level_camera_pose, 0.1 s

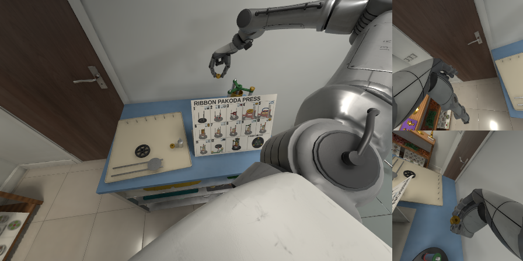R 116 335 651, -1 100 -1, -95 -1 31, 20, tips 15 31 134, 26 67 135, 7 68 135, -12 46 60. L -560 176 176, 0 100 0, 57 0 -82, 104, tips 9 10 133, 25 -112 135, 7 -113 135, -11 -113 131. Base. Head -35 50. Camera 641, 0 77 64, 100 0 0
R529584413499600499405499531020t500500500i500500500m500500500r500500500 L360544294500600500557500418104t500500500i500500500m500500500r500500500 B500500500 E500500

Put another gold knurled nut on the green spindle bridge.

R541584424500600500403500525005t501510497i498495498m500493497
